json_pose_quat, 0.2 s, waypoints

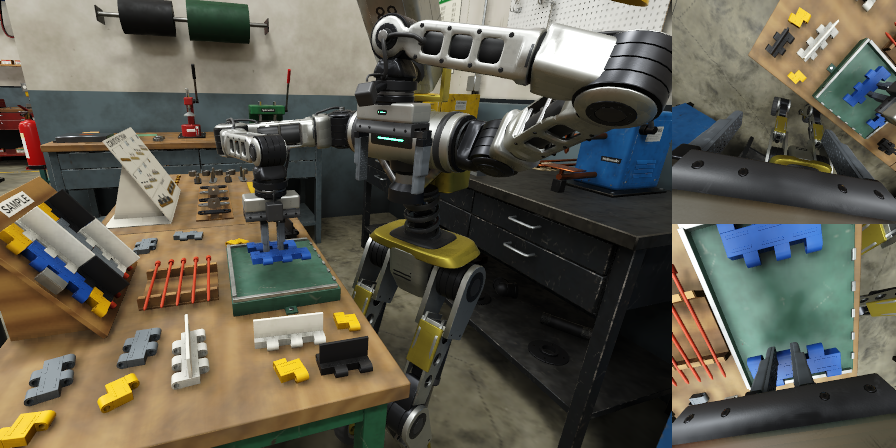R 377 -84 90, -1 0 -100, -92 40 1, 19. L 304 157 276, 0 0 -100, 0 -100 0, 110. Base. Camera 773 540 412, -64 -69 -34, -74 67 2
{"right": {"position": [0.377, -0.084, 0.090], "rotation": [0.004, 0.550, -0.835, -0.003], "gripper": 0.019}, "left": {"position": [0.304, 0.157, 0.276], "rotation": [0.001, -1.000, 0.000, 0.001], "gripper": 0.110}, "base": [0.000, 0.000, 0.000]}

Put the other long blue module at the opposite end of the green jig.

{"right": {"position": [0.387, -0.057, 0.077], "rotation": [-0.001, 0.546, -0.838, -0.001], "gripper": 0.000}, "left": {"position": [0.304, 0.156, 0.277], "rotation": [0.000, -1.000, 0.000, 0.000]}}
